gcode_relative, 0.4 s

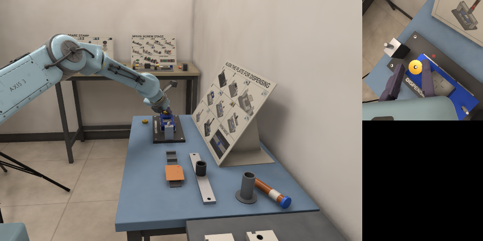R 737 -440 62, 52 -43 -73, -64 -77 0, 36. Camera -252 -386 436, 92 -10 -39, -10 -99 2

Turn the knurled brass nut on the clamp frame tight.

G91 G1 X5.0 Y-5.2 Z-0.7 A0.0 B0.2 C23.0 S35.5
